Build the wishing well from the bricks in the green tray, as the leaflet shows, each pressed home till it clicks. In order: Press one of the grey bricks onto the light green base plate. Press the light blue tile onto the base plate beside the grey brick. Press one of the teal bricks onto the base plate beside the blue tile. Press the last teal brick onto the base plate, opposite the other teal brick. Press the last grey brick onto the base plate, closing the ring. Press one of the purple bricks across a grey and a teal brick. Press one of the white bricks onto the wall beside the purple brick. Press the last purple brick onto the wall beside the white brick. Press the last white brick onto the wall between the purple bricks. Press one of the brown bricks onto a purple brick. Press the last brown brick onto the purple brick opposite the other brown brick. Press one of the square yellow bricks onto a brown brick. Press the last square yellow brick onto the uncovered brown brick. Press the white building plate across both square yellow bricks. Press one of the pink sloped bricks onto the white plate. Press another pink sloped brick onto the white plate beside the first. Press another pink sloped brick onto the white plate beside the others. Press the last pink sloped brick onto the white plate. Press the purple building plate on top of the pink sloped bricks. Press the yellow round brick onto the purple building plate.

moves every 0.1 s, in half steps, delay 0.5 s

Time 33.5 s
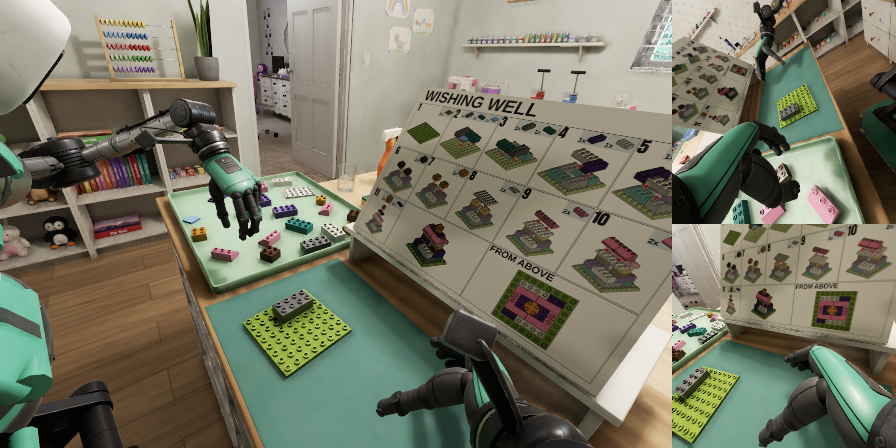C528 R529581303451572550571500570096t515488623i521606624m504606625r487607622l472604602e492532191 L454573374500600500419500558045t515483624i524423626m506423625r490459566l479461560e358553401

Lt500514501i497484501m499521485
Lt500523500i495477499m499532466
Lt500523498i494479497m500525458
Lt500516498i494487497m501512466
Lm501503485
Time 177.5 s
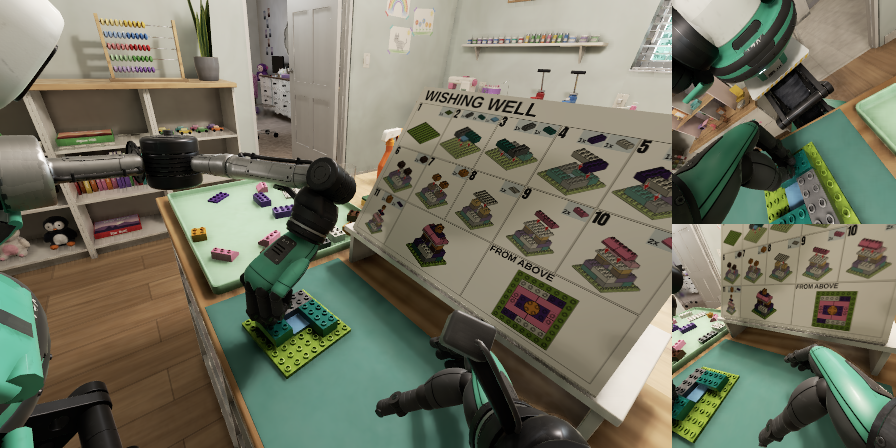C528 R528581303451572550571500570096t515488623i521606624m504606625r487607622l472604602e492532191 L479586330500600500573501569000t516462625i524450626m506452624r490460565l479461559e427544381

Lt500486495l500500498
hold
Lt501485494i499504498r500499498l500499498
L504520502
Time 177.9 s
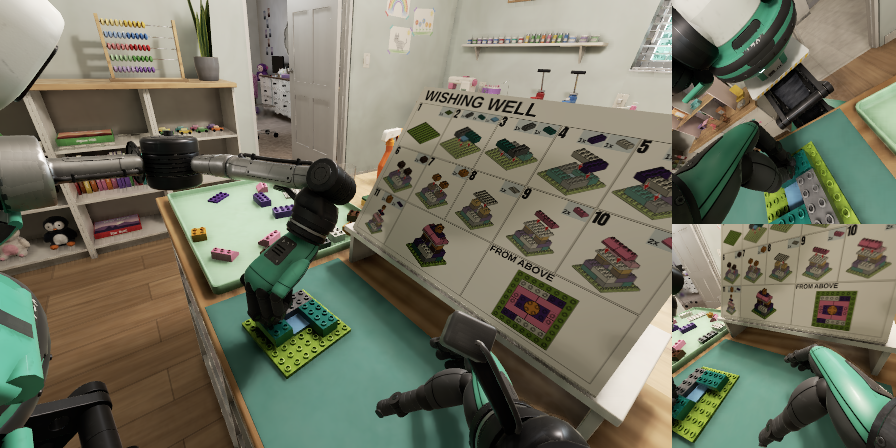C528 R528581303451572550571500570096t515488623i521606624m504606625r487607622l472604602e492532191 L479586330500600500573501569000t516461624i523453625m505453624r490460562l479461556e427544381

L502522503
L500520500t501485495i499503499r500499498l500499499
L500522500
L500524500i498505498m500502500
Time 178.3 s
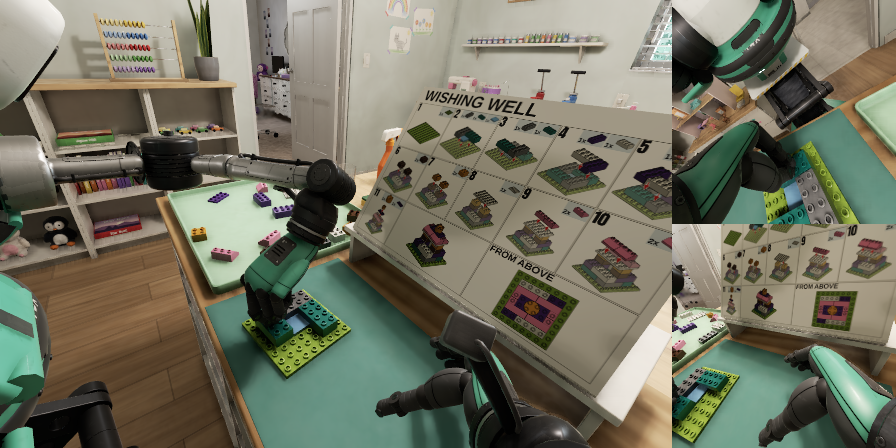C528 R528581303451572550571500570096t515488623i521606624m504606625r487607622l472604602e492532191 L479587330500600500573500569000t516462625i523453624m506454623r490460559l479460553e427544381

Li498505498r499499499
L499526498
hold
hold
